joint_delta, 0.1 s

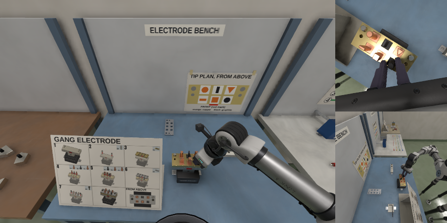R joints 87 90 -79 143 -80 78 -3, 557 -21 148, 17 28 -95, 85 -52 0, 19. Torso joints 686. Base. Camera 253 23 630, 75 21 -63, 27 -96 0

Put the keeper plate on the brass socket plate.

R499503507499507502500507 B500500500
